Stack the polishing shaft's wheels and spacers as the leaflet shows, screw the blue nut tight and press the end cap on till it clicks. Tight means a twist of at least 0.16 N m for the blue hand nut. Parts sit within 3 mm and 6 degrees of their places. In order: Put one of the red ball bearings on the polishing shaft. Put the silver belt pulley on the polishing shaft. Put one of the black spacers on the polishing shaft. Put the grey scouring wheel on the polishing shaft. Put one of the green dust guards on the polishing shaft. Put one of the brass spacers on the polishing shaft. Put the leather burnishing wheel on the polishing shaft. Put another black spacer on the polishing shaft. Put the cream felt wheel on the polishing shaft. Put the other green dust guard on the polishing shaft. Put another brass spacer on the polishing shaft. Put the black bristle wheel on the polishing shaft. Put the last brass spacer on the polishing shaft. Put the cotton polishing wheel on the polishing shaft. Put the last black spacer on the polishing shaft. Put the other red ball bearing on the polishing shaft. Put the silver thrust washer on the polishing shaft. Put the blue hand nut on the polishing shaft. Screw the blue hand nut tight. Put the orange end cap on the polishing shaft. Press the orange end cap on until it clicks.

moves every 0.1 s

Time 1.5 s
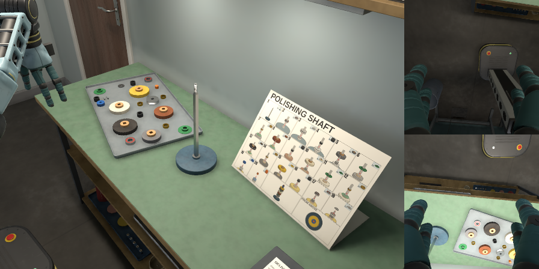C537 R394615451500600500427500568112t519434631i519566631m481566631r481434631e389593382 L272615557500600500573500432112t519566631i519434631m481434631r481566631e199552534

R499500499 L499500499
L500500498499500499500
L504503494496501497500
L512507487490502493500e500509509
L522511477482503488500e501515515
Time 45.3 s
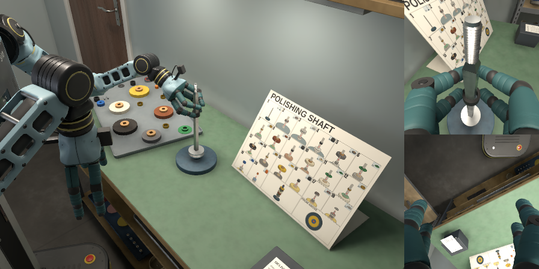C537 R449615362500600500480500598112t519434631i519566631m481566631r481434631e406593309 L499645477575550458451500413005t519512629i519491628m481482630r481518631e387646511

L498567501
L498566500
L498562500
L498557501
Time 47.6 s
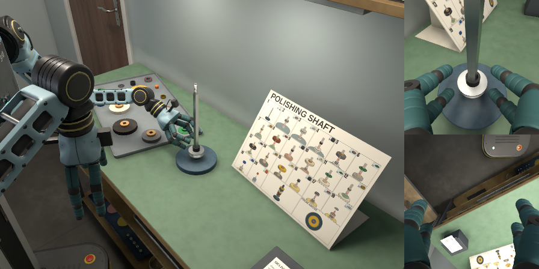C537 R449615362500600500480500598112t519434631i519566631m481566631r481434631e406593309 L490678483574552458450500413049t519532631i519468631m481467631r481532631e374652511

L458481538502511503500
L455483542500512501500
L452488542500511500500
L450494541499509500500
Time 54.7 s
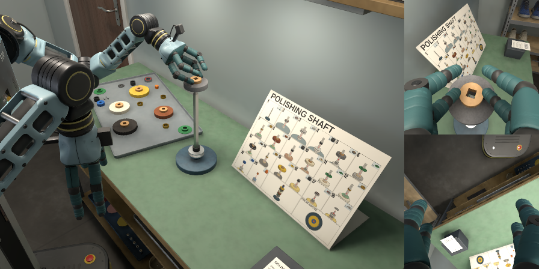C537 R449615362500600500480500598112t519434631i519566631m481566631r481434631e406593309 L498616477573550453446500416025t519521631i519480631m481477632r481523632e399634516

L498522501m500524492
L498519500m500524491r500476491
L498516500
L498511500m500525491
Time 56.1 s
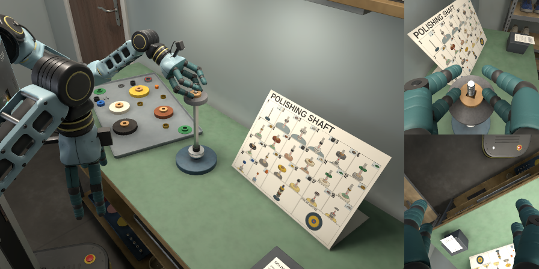C537 R449615362500600500480500598112t519434631i519566631m481566631r481434631e406593309 L498628477573550453446500416025t519521631i519480631m481477632r481523631e394640515

L499554501r500472488
L499562500r500471488
L498565500m500530488
L498567500m500530487
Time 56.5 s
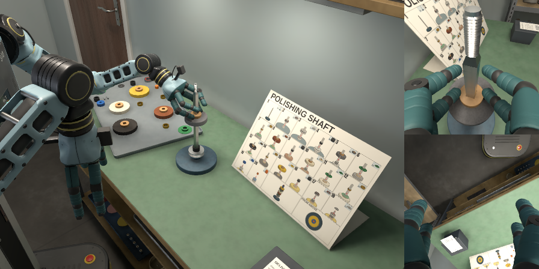C537 R449615362500600500480500598112t519434631i519566631m481566631r481434631e406593309 L498649477573550453446500416025t519521631i519480631m481477632r481523631e387645514

L498566500r500470487
L499561501
L499552501m500531486
L499539501r500469487
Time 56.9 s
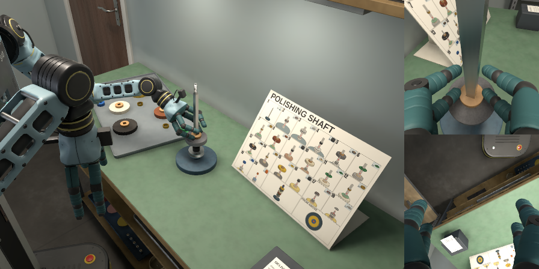C537 R449615362500600500480500598112t519434631i519566631m481566631r481434631e406593309 L498669477573550453446500416025t519521631i519480631m481477632r481523631e382649511

L498527500
L498514500m500532486r500469486
Lr500468486
Lm500532485
Lm500533485
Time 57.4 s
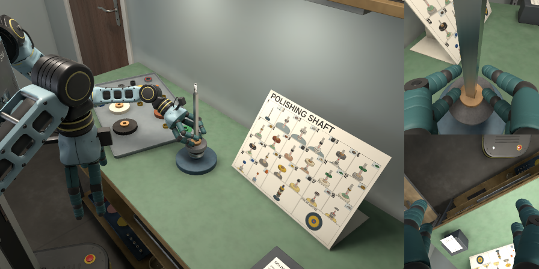C537 R449615362500600500480500598112t519434631i519566631m481566631r481434631e406593309 L498674477573550453446500416025t519521631i519480631m481477632r481523631e381650509

Lr500468485
Lm500502500r500498500
Lt500506502i500493502m500496502r500505502
Lt500521504i500479504m500481503r500519503
Lt500532502i500464502m500467501r500533501
Lt500537498i500462498m500462498r500538498
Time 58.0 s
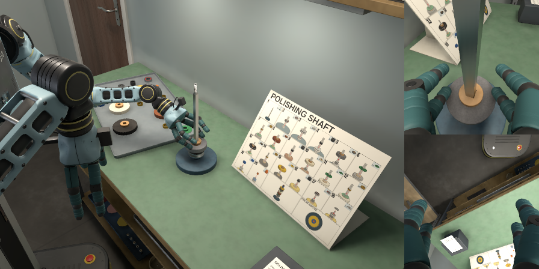C537 R449615362500600500480500598112t519434631i519566631m481566631r481434631e406593309 L498675477573550453446500416074t519546635i519455635m481455635r481544635e381650509

Lt500526496i500472496m500472496r500529496
hold
hold
hold
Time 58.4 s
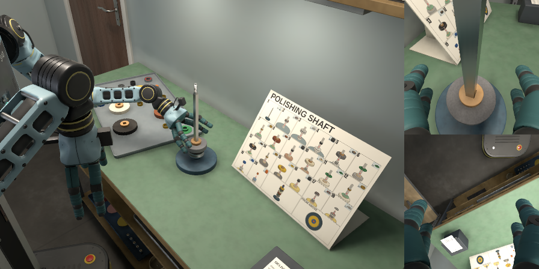C537 R449615362500600500480500598112t519434631i519566631m481566631r481434631e406593309 L498675477573550453446500416112t519565631i519435631m481435631r481566631e381650509

L491496506t500495500i500506500m500506500r500494500
L484493512t500488500i500512500m500512500r500487500
L475492522t500488500i500512500m500512500
L473494531t500489500i500511500m500511500r500489500
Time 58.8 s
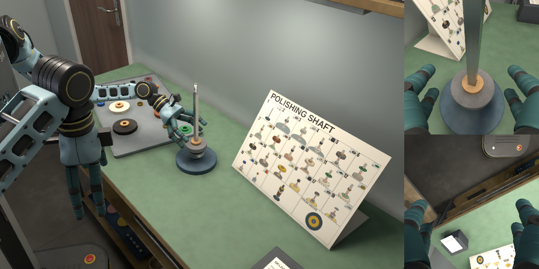C537 R450615362500600500480500598112t519434631i519566631m481566631r481434631e406593309 L492673482573550454446500416092t519554631i519446631m481446631r481554631e377650512

L477500545500501501500t500489500i500511500m500511500r500489500
L484504556501502501500t500489494i500511495m500511495r500488495
L493507565501502502500t500489488i500511490m500511490r500488490
L499509567t500484482i500515484m500515484r500483483
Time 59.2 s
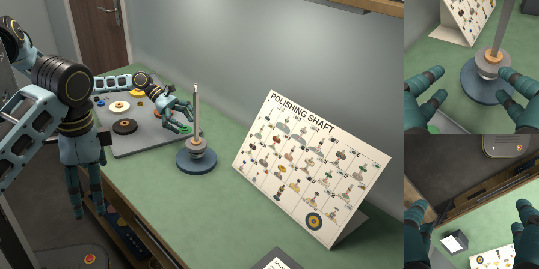C537 R449615362500600500480500598112t519434631i519566631m481566631r481434631e406593309 L487674500572552453445500417064t519539623i519459626m481459626r481540625e371648520

L503513565t500486485i500515484m500515484r500485484
L503518558501499501500t500489489i500512487m500512487r500489487
L502523545t500491494i500509491m500509491r500492492
L501524531501498501500t500491497i500508495m500508495r500492495
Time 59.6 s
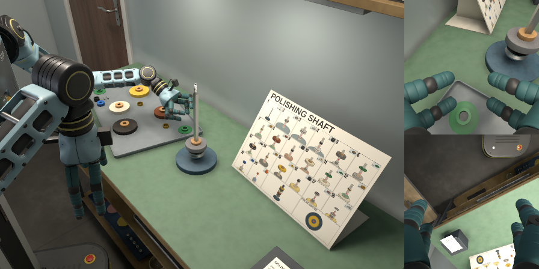C537 R449615362500600500480500598112t519434631i519566631m481566631r481434631e406593309 L489681519571552453445500417033t519524609i519474610m481474610r481526610e375644524

L500518516t500496499i500508498m500508498r500492498
Lt500497500i500503499m500503499r500496499
Lt500498500i500503499m500503499r500498499
L499500500t500494497i500507496m500507496r500493496
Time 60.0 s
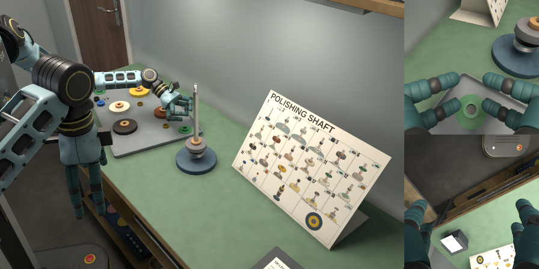C537 R449615362500600500480500598112t519434631i519566631m481566631r481434631e406593309 L489684522571553454446500416023t519519609i519480609m481480609r481520609e377644524

Lt500498499i500504498m500504498r500497498
L499501500t500501501i500500501m500500501r500501501
L499508500i500498502m500498502r500502502
L499516501
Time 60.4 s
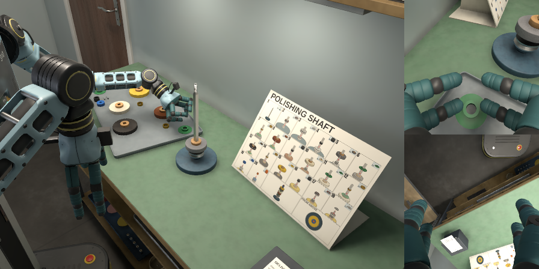C537 R449615362500600500480500598112t519434631i519566631m481566631r481434631e406593309 L489686522571553454446500416020t519518609i519482609m481482609r481518608e377644524

L499523500
L499526500
L499523500
L499518500
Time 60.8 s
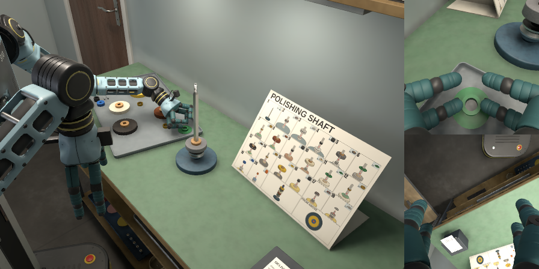C537 R449615362500600500480500598112t519434631i519566631m481566631r481434631e406593309 L489694522571553454446500416021t519519609i519482609m481482609r481519609e380645521

L499510500
hold
hold
hold
L499500500t500495500i500505500m500505500r500495500
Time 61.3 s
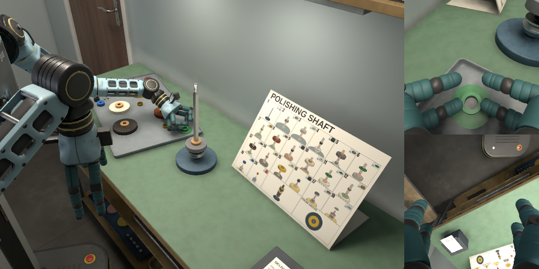C537 R449615362500600500480500598112t519434631i519566631m481566631r481434631e406593309 L489696522571553454446500416021t519518609i519482609m481482609r481519609e381645520

hold
Lt500495500i500505500m500502500r500500501
Lt500499500i500501500r500499500
Lt500499499i500501499m500503498r500497499
L499501500t500498498i500504497m500506497r500494497
Lt500497498
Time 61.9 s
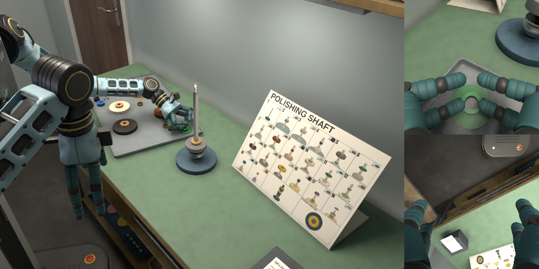C537 R449615362500600500480500598112t519434631i519566631m481566631r481434631e406593309 L489696522571553454446500416010t519513608i519487608m481484609r481516609e381644520

L499500500m500506497
L499496500i500502499m500507496r500494497
L499492500t500499499i500502499r500493496
L499489500t500499499i500502499m500508496r500492496
